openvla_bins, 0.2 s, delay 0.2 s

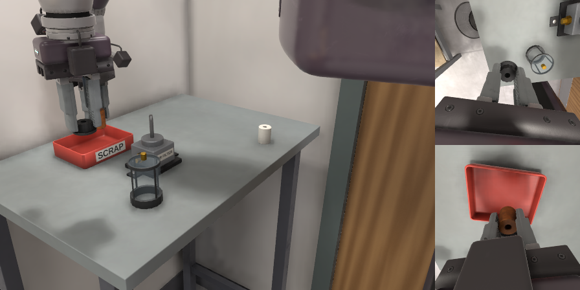R -260 -64 855, -1 91 41, 32 -39 86, 29. L -204 -39 599, -1 91 41, 81 -23 53, 25. Base. Camera 389, 1 -91 -42

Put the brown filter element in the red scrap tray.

127 143 138 128 128 128 66 128 128 129 128 128 128 0 128 128 128
